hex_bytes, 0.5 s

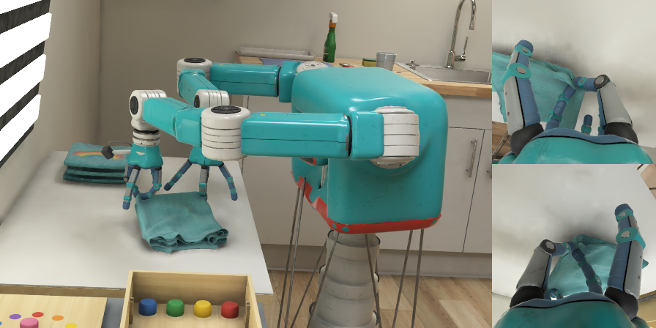R -59 540 1601, -3 100 0, -4 0 -100, 0, tips 0 -7 121, 75 0 122, 0 5 118, -85 0 118. L -195 541 1548, -3 100 0, -95 -3 32, 1, tips 0 9 121, 75 0 122, 0 -5 118, -76 0 122. Base. Camera 1343, 2 28 96, 100 -8 0

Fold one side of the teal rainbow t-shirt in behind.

7BB8685F07A97137F1FFF80080080080080080080080080080080080087B8285EA7248037D5FFF800800800800800800800800800800800800800800800
